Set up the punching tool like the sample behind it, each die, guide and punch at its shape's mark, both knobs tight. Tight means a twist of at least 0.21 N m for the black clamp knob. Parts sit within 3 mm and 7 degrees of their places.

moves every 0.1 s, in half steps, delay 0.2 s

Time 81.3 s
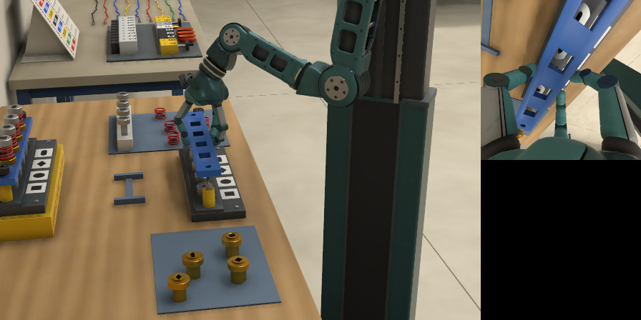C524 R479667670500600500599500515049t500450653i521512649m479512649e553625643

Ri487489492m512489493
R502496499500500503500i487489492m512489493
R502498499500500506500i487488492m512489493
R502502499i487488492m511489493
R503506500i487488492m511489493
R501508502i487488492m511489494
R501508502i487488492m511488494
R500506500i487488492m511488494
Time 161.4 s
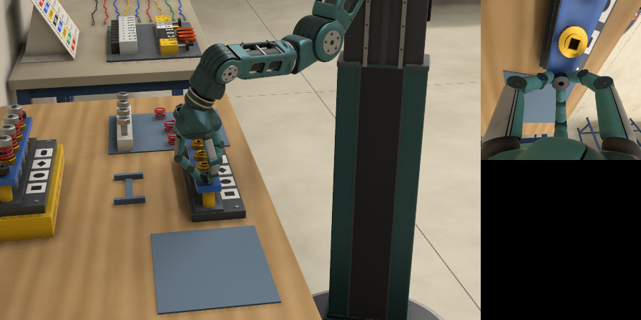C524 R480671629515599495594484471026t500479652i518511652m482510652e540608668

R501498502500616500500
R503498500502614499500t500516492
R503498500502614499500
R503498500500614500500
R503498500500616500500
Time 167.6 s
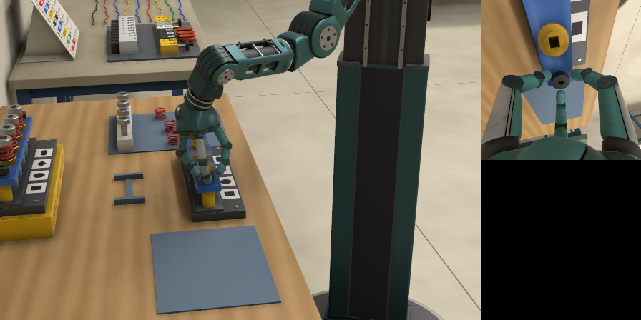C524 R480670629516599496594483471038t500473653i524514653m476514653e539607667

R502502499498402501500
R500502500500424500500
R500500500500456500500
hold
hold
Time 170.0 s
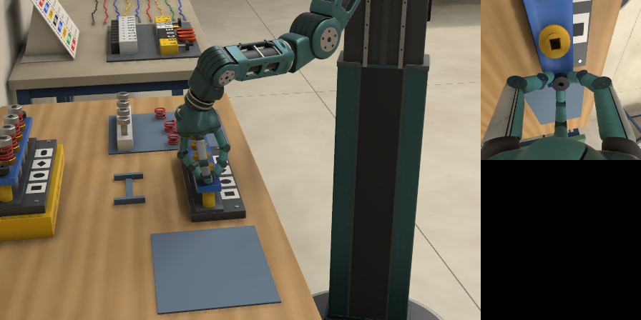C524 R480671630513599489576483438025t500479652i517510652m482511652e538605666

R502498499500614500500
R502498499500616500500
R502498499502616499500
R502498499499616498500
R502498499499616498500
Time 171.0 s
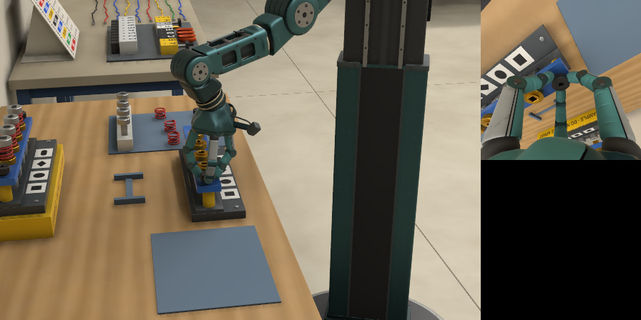C524 R480671629485599494410484459025t500478652i517510652m482511652e525592662

R500498497498614501500
R500498497498614501500
R499498498498616501500i479488488m521486487
R499498498498616501500m521486487
R499498498498616501500m521486487
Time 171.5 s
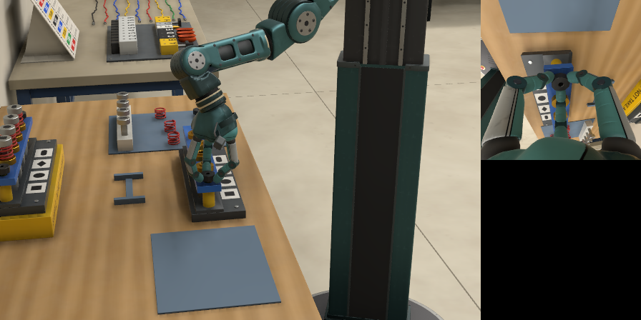C524 R480671629486599510418483555025t500478652i517510652m482511652e529599668

R499498498498614501500m521486487
R499498498498614501500m521486487
R499498498500616500500m521486487
R499498498500616500500m521486487
R499498498501612502500m521486487
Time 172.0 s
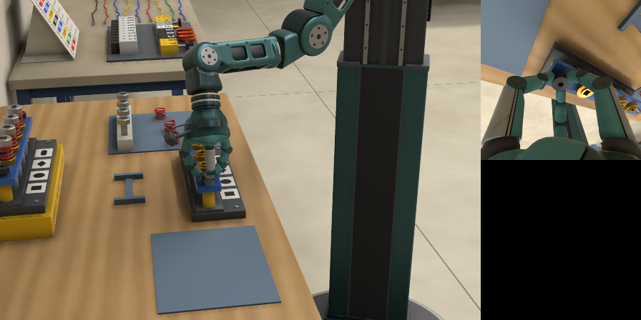C524 R480671629501599516504484599025t500479652i517510652m482511652e536607672

R499498498500596503500m521486487
R499498498498576501500m521486487
R499498498500544500500m521485487
Rm521485487
Rm521485487
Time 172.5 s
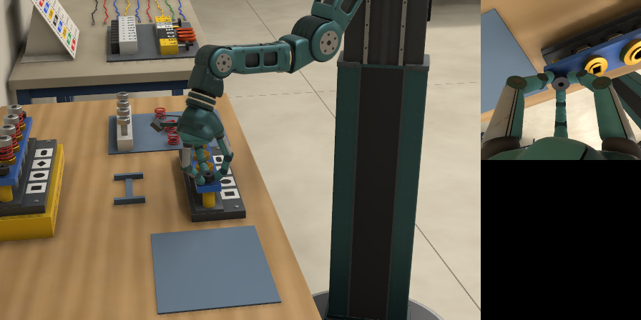C524 R480671629512599511570484570025t500479652i518510652m482511652e540610673

Rm521485487
R500500500500500500500m521485487
Rm521485487
Rm521485487
Rm521485487
R500500500500500500500m521485487
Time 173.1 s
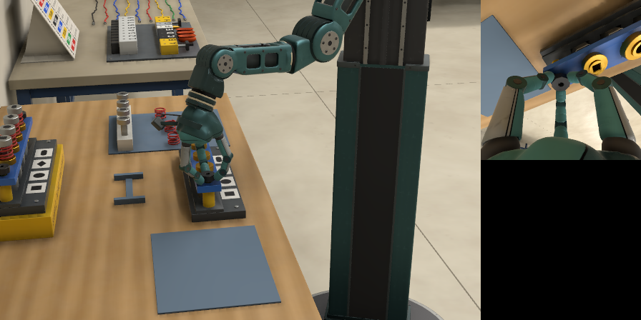C524 R480671629511599510571485569025t500479652i518510652m482511652e540610673

Rm521485487
Rm521485487
Rm521485487
Rt500517492i480488488m520486487
R499500498502496499500t500508497i490494495m510493495
R500498497503494497500t500499500i500500501m500500501
R500498497504466499500i501500500m499500500
R502498499503424500500t500499500i501501500m499501500
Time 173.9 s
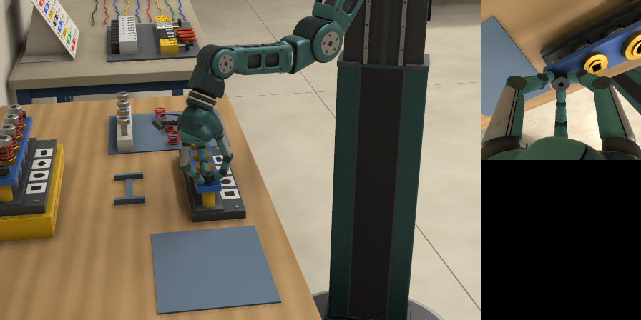C524 R480671629511599510571485569026t500478652i518510652m481511652e540610673

R503500500502394499500t500498500i501500499m499501499
R504500499500386497500t500497500i502501499m498501499
R503500500499386498500i502501499m497502499
R503500500499384498500m498501500
R501500502500384500500t500499500i502501500
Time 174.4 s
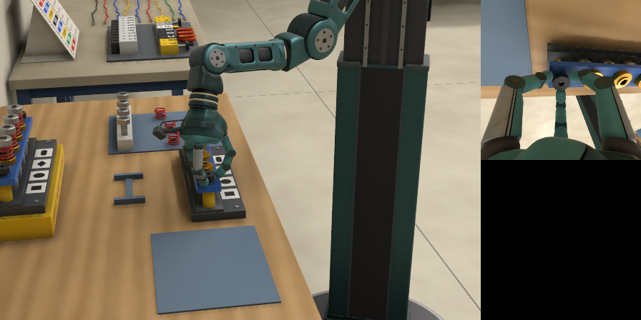C524 R480671629503599517516483597032t500475652i521512652m479512652e537608672

R501498502500386500500t500499500
R501500502500386500500t500499500i502501500m499500500
R501500502502386499500t500499500
R501500502502386499500
R501498502502386499500
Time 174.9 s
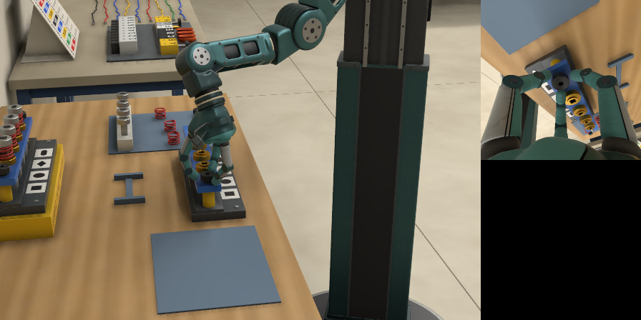C524 R480671629486599509420483557037t500473652i524514652m477514652e529599668

R501498502499386498500
R501498502500384500500
R501500502502384499500
R500500500502386499500
R497498500500386500500
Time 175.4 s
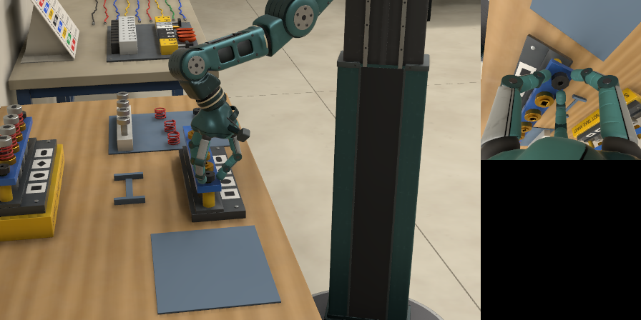C524 R480671630484599493409483462039t500473652i524514652m476514652e526592662

R498500501500386500500
R500500500501384502500
R500500500501384502500
R500500500501386502500
R499500498500386500500
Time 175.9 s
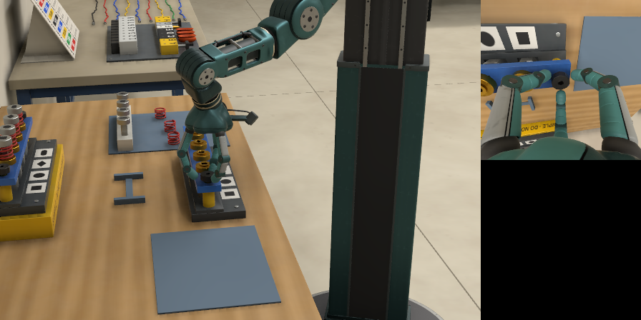C524 R480671629497599483484483403039t500473652i524514652m476514652e530597661

R499502498500386500500
R499502498500386500500
R500502500501398502500
R500500500500414503500
R500500500498444501500
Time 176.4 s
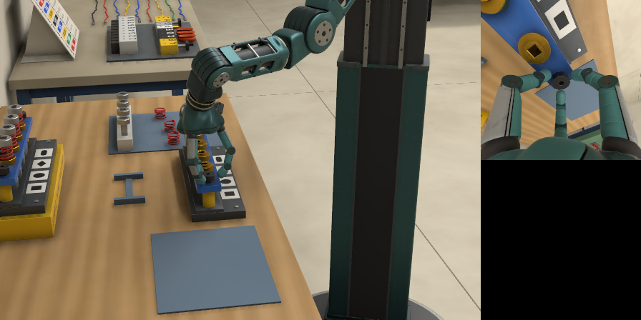C524 R480671629512599488567483427039t500473652i524514652m476514652e536603664

R500500500500474500500
R500500500500494500500
hold
hold
Rt500505500i497498500m503498500
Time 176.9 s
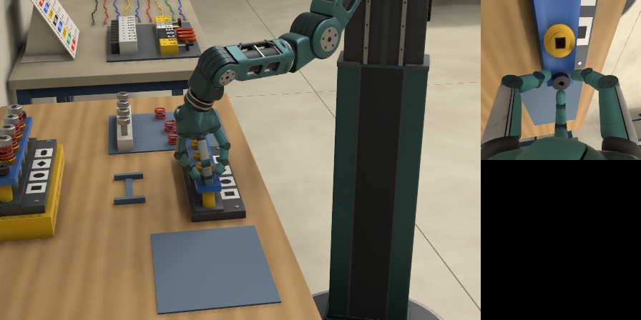C524 R480671629515599494591484462039t500473652i524514652m476514652e539607667

R501500502
R501500502500504500500t500505500i497498500m503498500
R500500500500506500500t500500501i496498500m503498500
R502500499500536500500t500499500m503498501
R503500500500578500500i496498500m503498500
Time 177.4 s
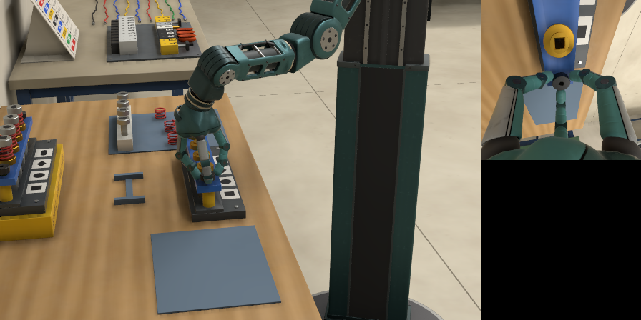C524 R480671629515599493590484460030t500477653i521512652m480512652e539607667

R501500502500610500500t500502499i499500500m501500500
R501500502500620500500t500512496i489494495m511494495
R501500502502620499500t500520492i479488488m521488488
R503500500502620499500t500524488i473485482m526485482
R503498500500620500500m525485483
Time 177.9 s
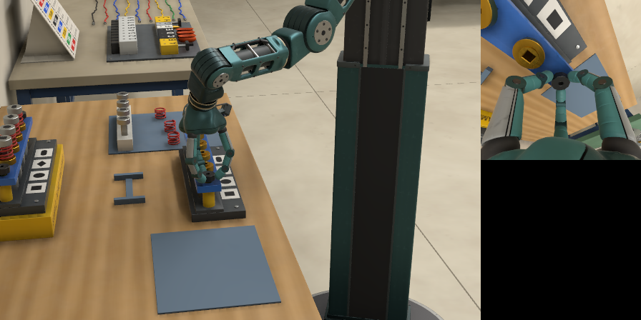C524 R480671629505599484537483408027t500477653i518511652m482510652e535602664

R504498499500620500500i474485483
R504498499499620498500
R503498497499620498500
R503498497499620498500
R502498496498620501500
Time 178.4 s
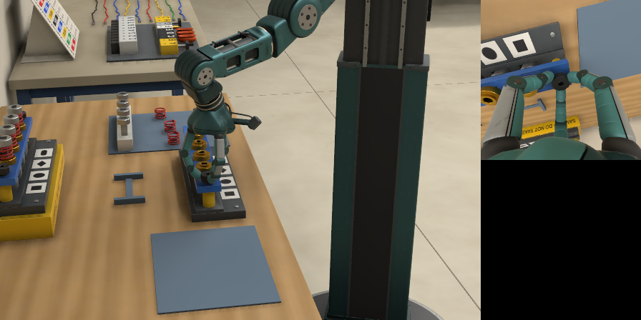C524 R480671630488599489430484430025t500478652i518510652m483510651e526592660

R502498496498622501500
R500498497498622501500
R502498499497622500500i477486485
R500498500497624500500
R500498500498624501500
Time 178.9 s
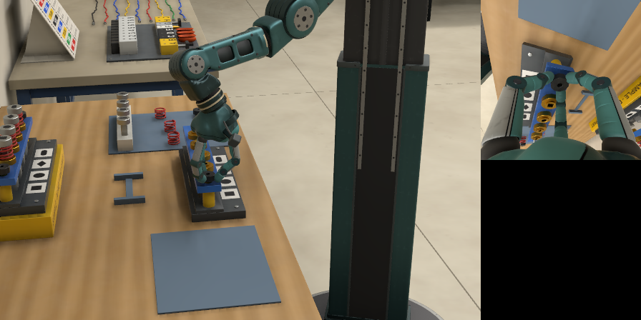C524 R480671629483599503403483515025t500478652i516509651m481511652e526594664

R495498504501624502500t500518491i475486484m529483481
R500500503498612501500i476487485
R498500504498594501500i475487484m531482479
R500500506498564501500t500516492i474487484m529483481
Ri474488484
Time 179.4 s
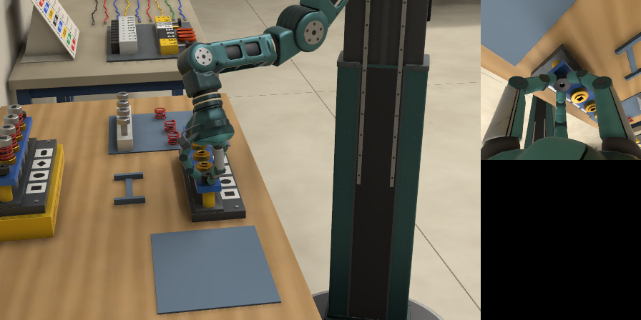C524 R480671628494599515460484590024t500483650i517510651m479512653e532603670

R503502503501510502500i475488484
Ri475489485m531483480
Ri474489485m530483480
Ri474489485m530484481
R503502503501532502500i474490485m530484481
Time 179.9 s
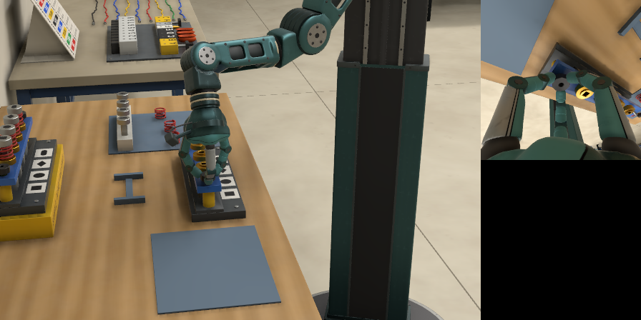C524 R480671629497599515479484597025t500481651i517510651m480512653e534605671

R501502504503578500500i474490484m530484480
R500502503503600500500t499518491i473490484m532483478
R500502503501594502500i472490484m531484480
R501502504501564502500t499516492i471490484m530485481
R504502505501532502500t499515492i471490483m530485481
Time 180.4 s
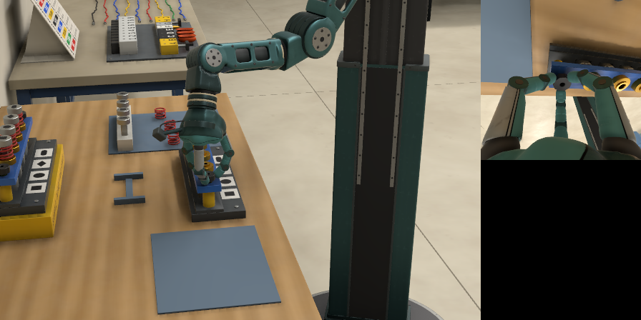C524 R480671628506599515533484593025t500483651i519511652m480511652e537608672

R500502503i469488482m530485480
R498502501t499518491i469489482m529486480
Rt499517492i472487483m528487481
Rt500508497i485495494m514493493
R498500501t500499500i500500501m501500500
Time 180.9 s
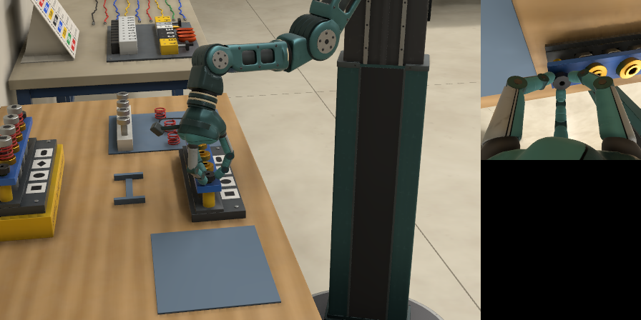C524 R480671629508599514545484588025t500480651i519511652m482510652e539609673

R498498501i501500500m499500500
Rt500499500i501501500m499501500
R498496501497502503500t500499499i502501499m499501499
R501492502492502506500t500498499i503502499m498501499
R503484503487502509500t500493500i505503500m494504499
R501476502481500511500t500494501
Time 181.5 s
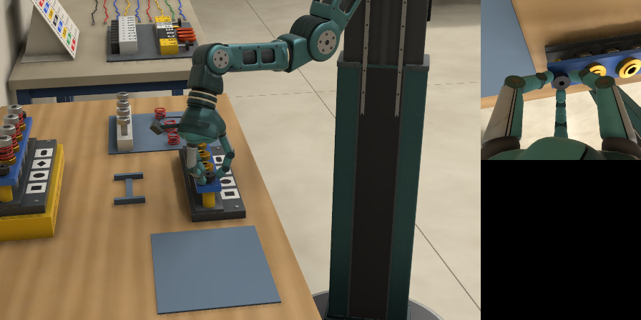C524 R480670629506599512546487588032t500477651i522513652m479512652e540611674

R500468503482500510500
R501460502t500498501m499501501
R500466500
hold
hold
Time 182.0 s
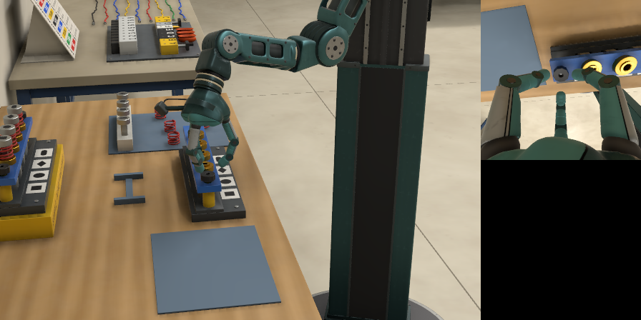C524 R480662629500600501547499588044t500470652i526515652m474515653e544614678

R500500500
hold
B495500496
B484500485
B468501470
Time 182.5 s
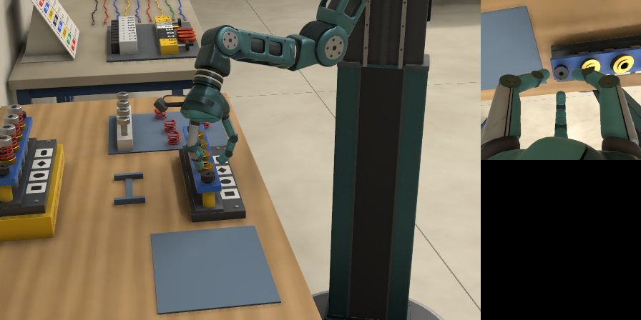C524 R480662629500600501547499588043t500470653i526515652m474515653e544614678

R501496510 B454502456
R500494516 B444503448
B440503445
B442503447
B449502453
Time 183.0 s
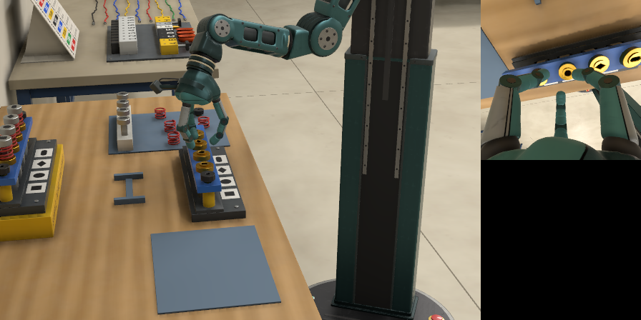C524 R474662669500600501560499580043t500470653i526515652m474515653e545614707

B461502464
B476501478
R498504491 B490500489
R498504491 B499500487
B501500470
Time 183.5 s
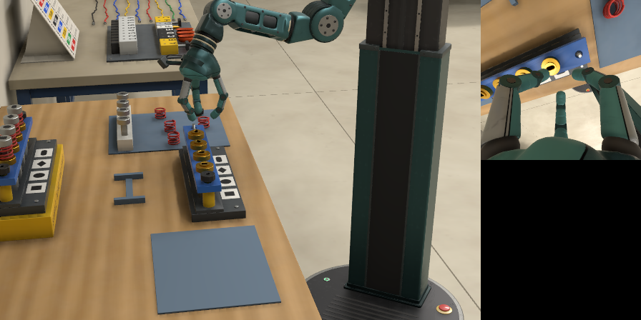C524 R474661699500600501569499573043t500470653i526515652m474515653e548614729

B501500450
R500500506 B500500437
B500500432
R500498506 B500500434
B500500442
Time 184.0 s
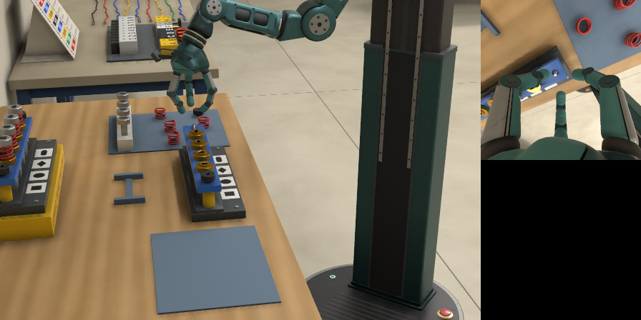C524 R465662720501600501580499560043t500470653i526515652m474515653e544614737

B500500456
B500500475
R502500496
hold
hold
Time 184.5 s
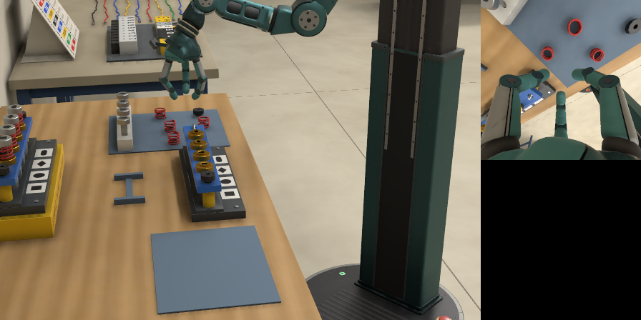C524 R461662738501600501587499549043t500470653i526515652m474515653e541614745

hold
hold
hold
hold
R503494519t500497500i502501500m498501500
R505492540500502500500t500496500i503502500m497502500
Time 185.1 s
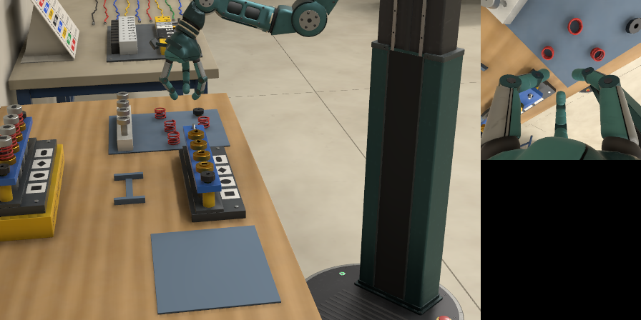C524 R461662738501600501587499549043t500470653i526515652m474515653e542614745

R507506570498504501500
R511526593498506501500i502501500
R511542609498508501500
R512550613500510500500
R511554614500510500500
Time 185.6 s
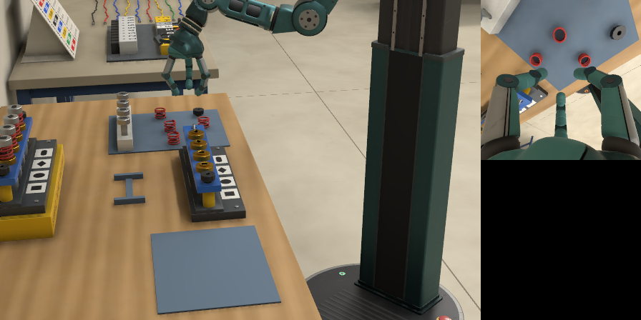C524 R463664753500600500589500547051t500466653i529517652m471517653e543615752

R511554612500508500500
R510554602500508500500
R509556584501506502500
R507548557
R505538530
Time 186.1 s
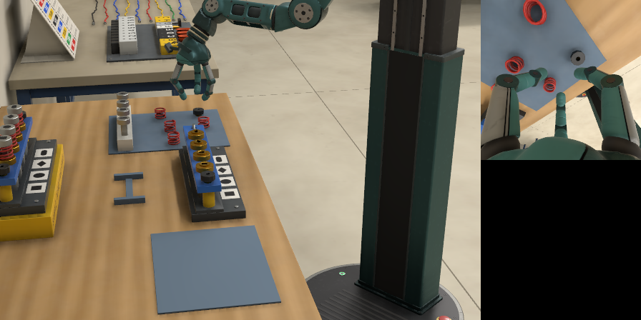C524 R466678781500600499592500539051t500466653i529517652m471517653e542611763

R502522512
R500512503
hold
hold
hold
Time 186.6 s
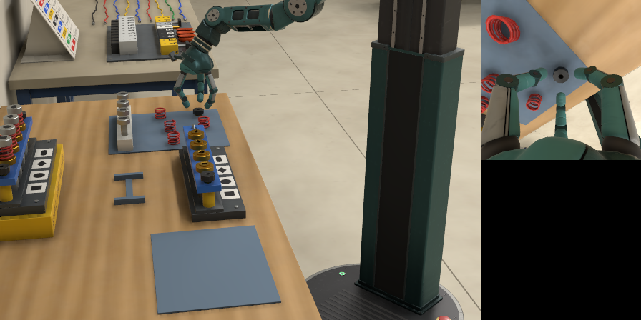C524 R466685787500600500592500539051t500466653i529517652m471517653e540610766

R500512500t500505500i496498500m505497500
R500524500500502497500
R500530500t500505500i496498500m505497500
R497526500t500505500i496498500m504498500
R499516498t500503499i496498499m504498498
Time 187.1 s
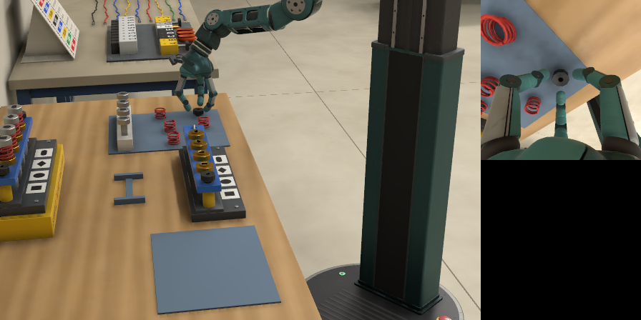C524 R466689787501600500592499538041t500471653i526515652m475514653e538608767

R500506500t500510496i488493495m513493494
Rt500502499i498499499m503499499
Rt500506499i493496498m507496498
Rt500508497i491495496m509495496
Rt500508497i490494496m510494496
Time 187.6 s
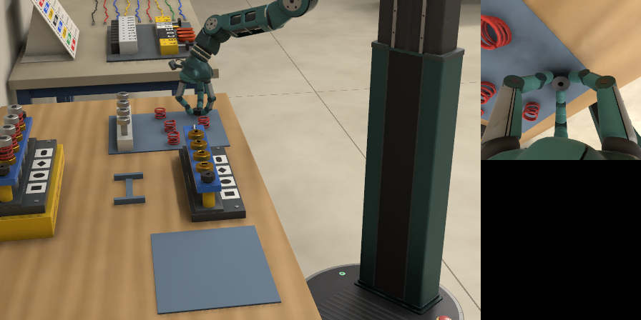C524 R466691787501600500592499538028t500477651i520512651m482511651e536607767

R500496500t500509497i489494496m510494496
R500482500
R500462497498498501500
R501434489500488503500i489494495m510494495
R502416475500476500500
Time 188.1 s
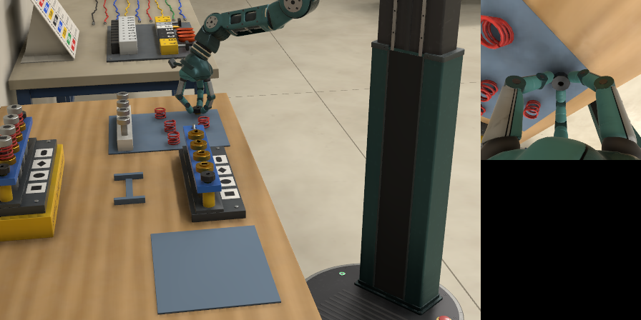C524 R466688787500600500592500539026t500478651i519511651m483510651e538608767

R504424449500464500500
R502444428500454500500
R503466416499450498500
R500476419499448498500
R502484422499448498500
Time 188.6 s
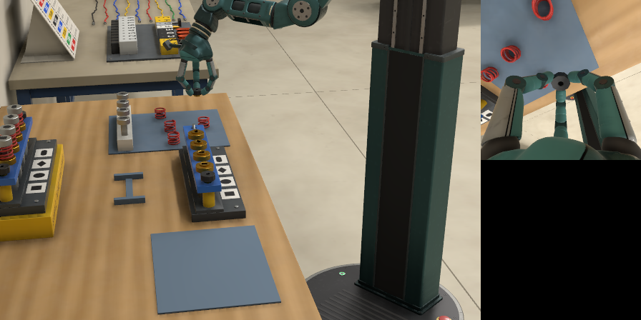C524 R467671774499600500575500566026t500478651i519511651m483510651e542612761

R500484426500448500500
R502484428500448500500
R501484431497450500500
R501486431499450498500
R501486431499450498500
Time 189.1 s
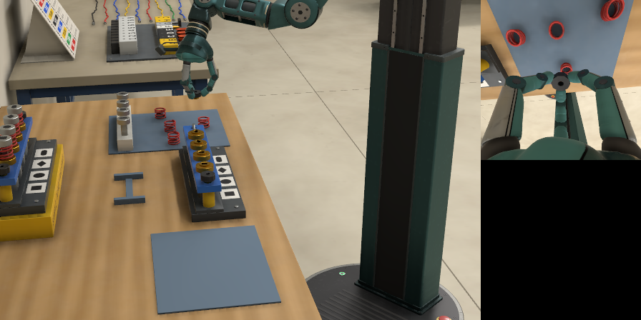C524 R467667755499600500539500592026t500478651i519511651m483510651e538611755

R503486429499450498500
R502486428499448498500
R502486428500448500500
R502484425500450500500
R502484419500450500500
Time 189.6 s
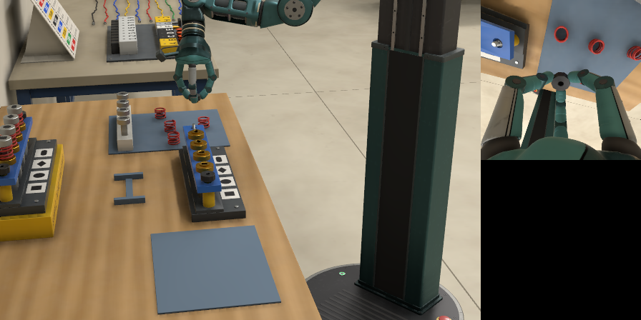C524 R467664737500600500494500600026t500478651i519511651m483510651e532608749

R501486415499450498500
R502494409499452498500
R501502412499458498500
R501518431500472500500
R501528457
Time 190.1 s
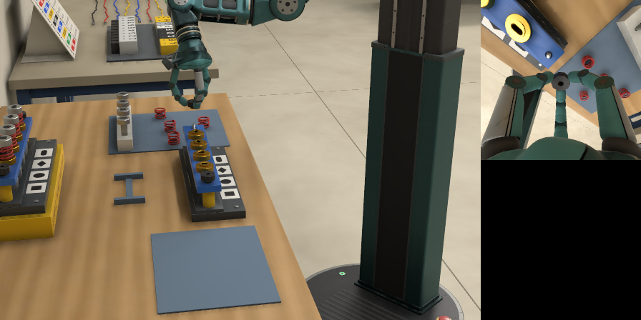C524 R468662715500600500453500588026t500478651i519511651m483510651e525601738

R503526482
R500514494
R500508500
hold
hold
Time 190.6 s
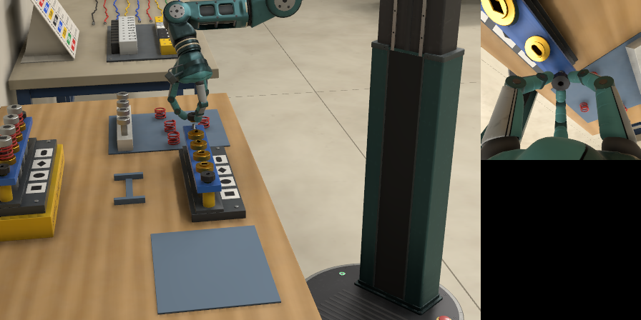C524 R468667709500600500449500586026t500478652i519511651m483510651e523599734

R500500500
hold
hold
R500500503
R501502504498500501500
R500504506
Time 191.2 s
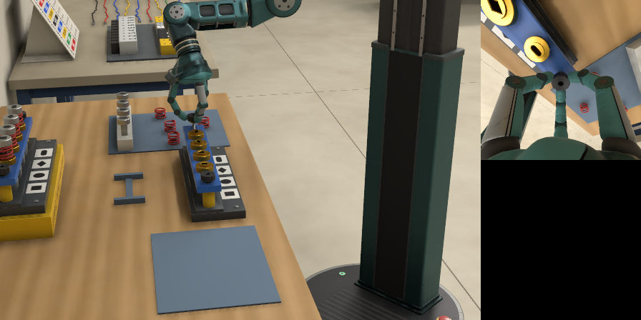C524 R468667709500600500449500586026t500478652i519511651m483510651e523599735

R500508503
R498508501
R500510500
R500508500
R500510500
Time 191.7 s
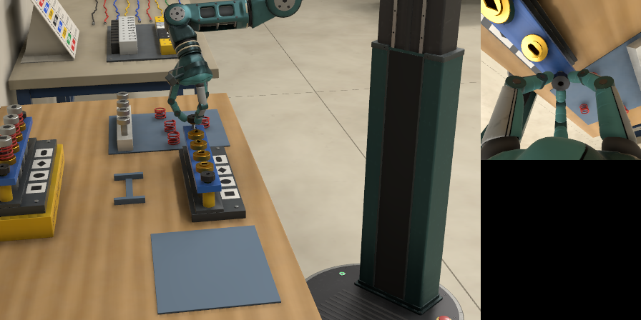C524 R468669710500600499449501586026t500478652i519511651m483510651e524599735

R500508500
hold
Rt500509496i490493495
Ri490493495
Ri490493495
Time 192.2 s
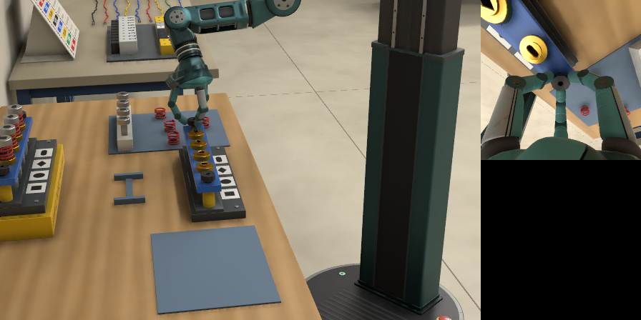C524 R468670710500600499449501586026t500478652i519511651m483510651e523599735

R500502500499508498500i490493495
R500502500499524498500i490493495
R500502500500554500500i490493495
R500502500503588500500i490493495
R500500500501610502500i491493495
R500500500500618500500i491493495
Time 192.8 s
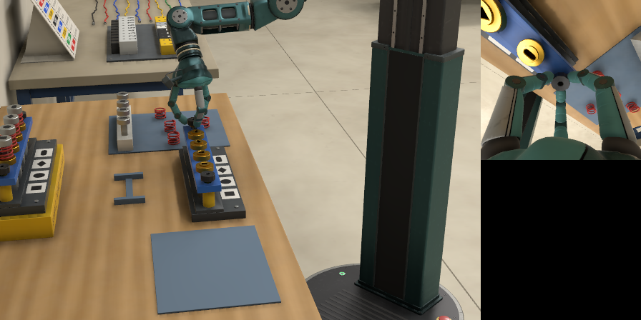C524 R468670710500600499473501596026t500478651i519511651m483510651e530605736

R499500498500620500500i491493495
R497500500500620500500i491493495
R497498500500610503500i491493495
R498498501500592503500i491493495
R497498500500562503500i491493495
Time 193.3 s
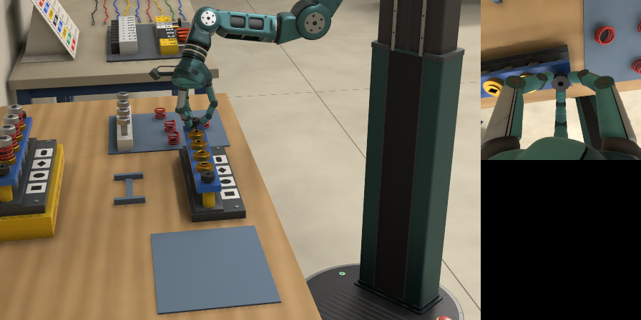C524 R468670709501600500568500573026t500478651i519511651m483510651e545616735

R497498500501530502500i491493495
Ri491493495
Ri491493495
Ri491493495
R500500500500500500500i491493495
